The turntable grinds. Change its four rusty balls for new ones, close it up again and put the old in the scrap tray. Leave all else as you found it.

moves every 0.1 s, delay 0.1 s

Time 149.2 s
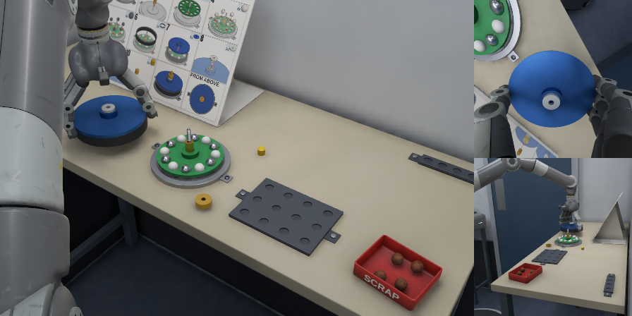C538 R434660493500600500403500474148t500410676i530576678m500581679r470576679e442558400

hold
R501497500
R505492498
R510486495
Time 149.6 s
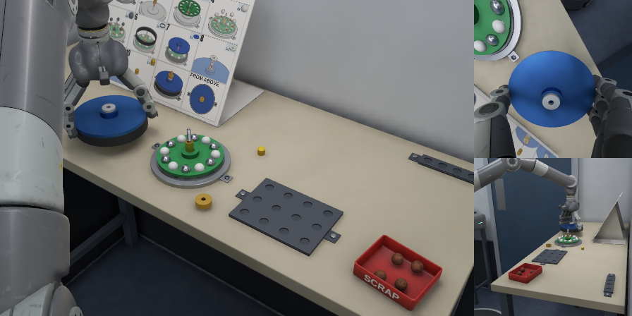C538 R434660493500600500403500474148t500410676i530576678m500581679r470575679e442558400

R518483490
R526483486
R535482483
R539481481500500500500e515475483
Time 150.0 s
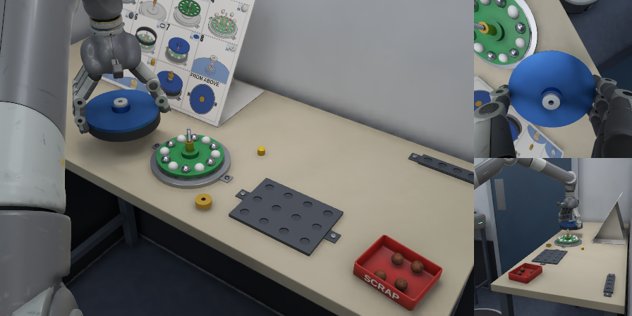C538 R444654488500600500403500474148t500410676i530576678m500581679r470575679e446550396

R542481479e515476483
R542481478
R543480479
R542482479
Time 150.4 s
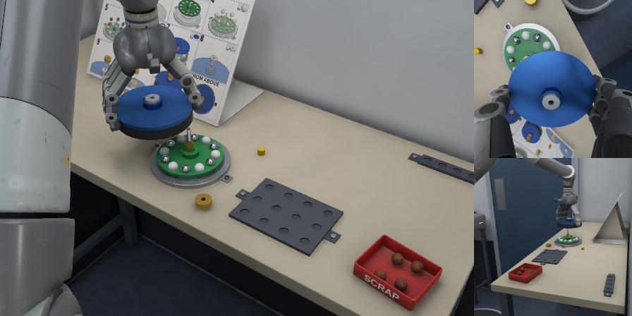C538 R462646479500600501404500474148t500410676i530576678m500581679r470575679e454539388

R538492481
R530505485
R517516492
R505521497t500526506
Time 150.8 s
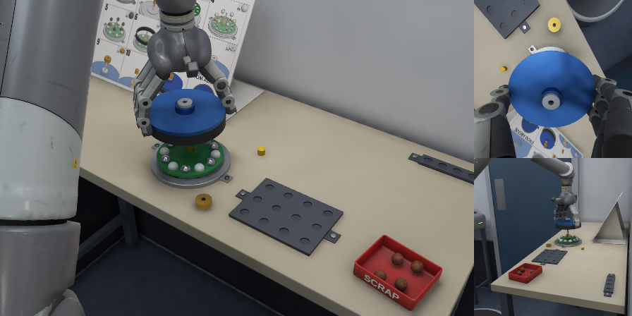C538 R477645471500600501403500474148t500410676i530575678m500581679r470575679e461534383

R500520500
R499516500
R500512500
R500510499
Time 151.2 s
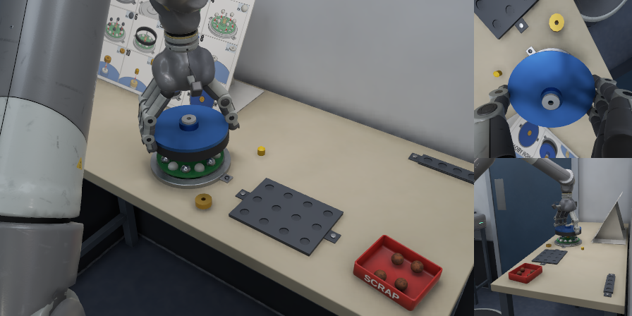C538 R478654471500600500403500474148t500409675i530575678m500581679r470575679e462537386

R500506499
hold
R500498500
hold
hold
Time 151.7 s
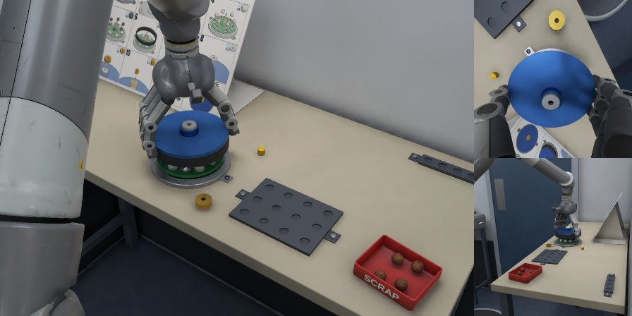C538 R478657471500600500403500474148t500409675i530575678m500581679r470575679e463538387

R500499499
R499500499
R499501499
R500502499
R500503500
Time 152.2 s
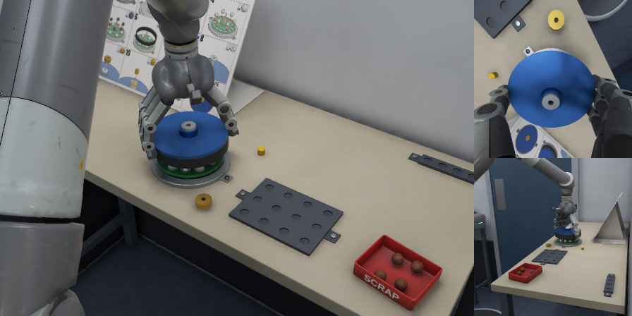C538 R477657471500600500403500474148t500409675i530575678m500581679r470575679e462538387

R500503500e497502502
R500503500e497502502
R500503499e499502502
R501504499
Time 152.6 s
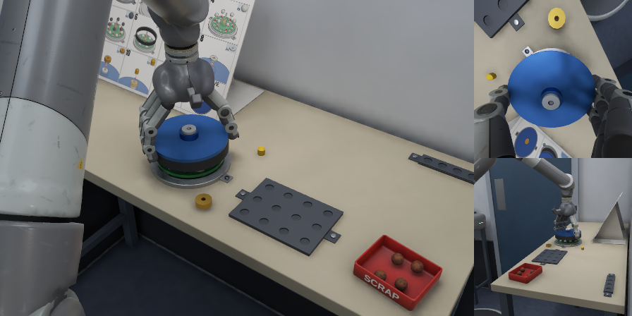C538 R477659471500600500403500474148t500409675i530575678m500581679r470575679e462539388

R501504499
hold
hold
hold
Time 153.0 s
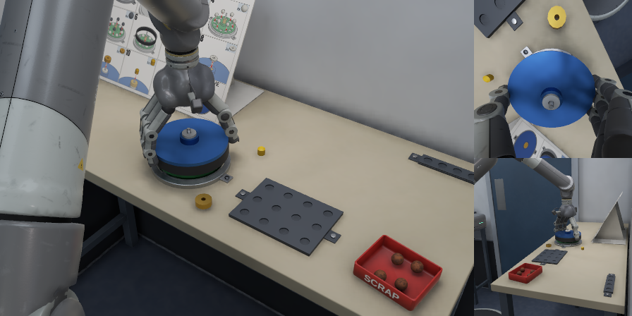C538 R478661471500600500403500474148t500409675i530575678m500581679r470575679e462540388

hold
R500499500
Rt500525507r500484502
R500502500
R499505500
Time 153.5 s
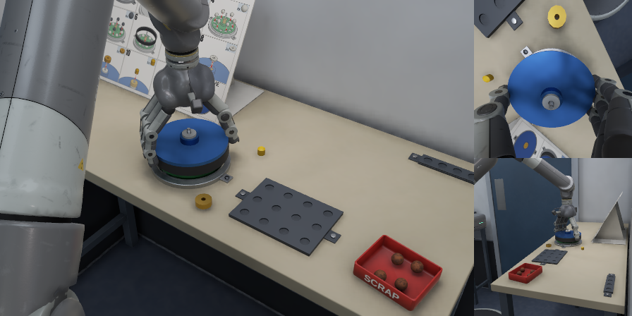C538 R478662471500600500403500474148t500409675i530575678m500580679r470575679e462540388

R499506499
R499505499
R500503500
R500502500
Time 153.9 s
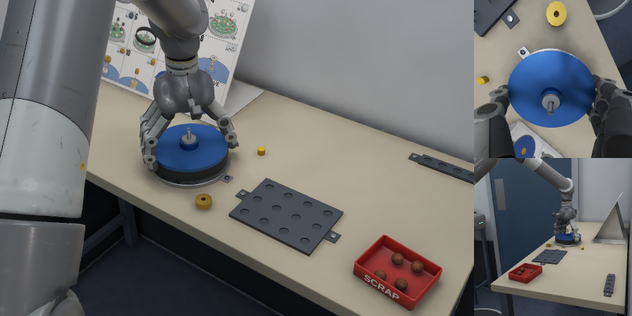C538 R477665471500600500403500474148t500409675i530575678m500580679r470575679e462541389

R500502500
hold
R500500499
hold
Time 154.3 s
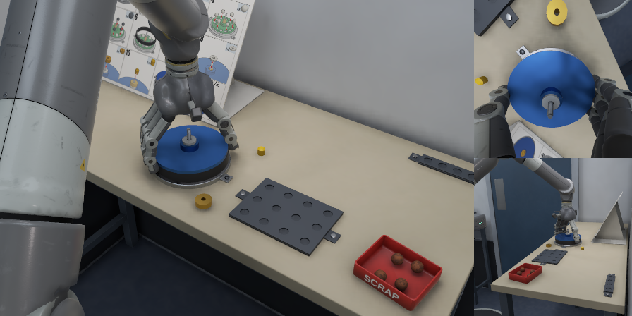C538 R477666471500600500403500474148t500409675i530575678m500580679r470575679e462542390

hold
R500500500
R500501500t500515505i500490502m500492502r500491502
Rt500502501i500498500m500499500r500498500
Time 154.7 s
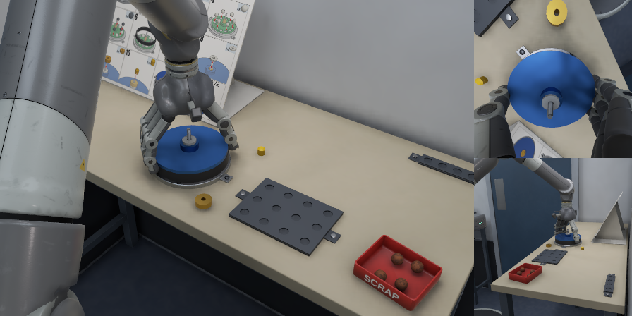C538 R477666471501600500403501474149t500409675i530575678m500580679r470575679e462542390

Rt500499500i500501500m500501500r500501500
Rt500498500i500503500m500502500r500503500
Rt500498500i500504500m500503500r500504500
Rt500496499i500508500m500502501r500509500
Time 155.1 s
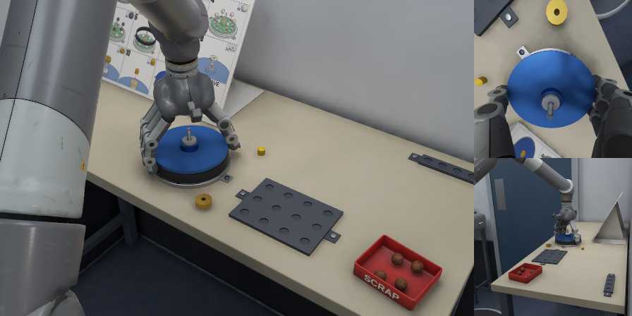C538 R477666471500600500403500474153t500405674i530578678m500583678r470577678e462542390

Rt500490494i500515497m500515495r500519496
Ri500518495r500518495
Rt500496497i500514495m500511495r500512495
hold
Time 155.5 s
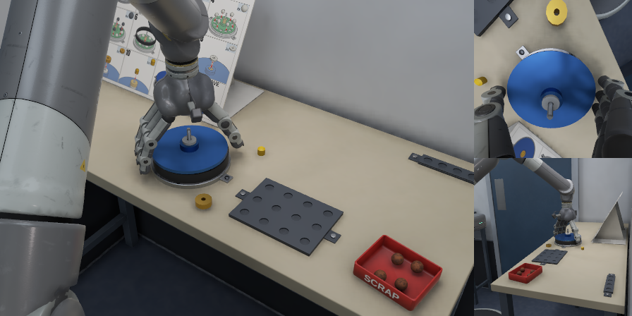C538 R477666471500600500403500474153t500397670i530595675m500596675r470596675e462542390

Rt500501501m500502499
hold
Rr500501500
hold
R500497500
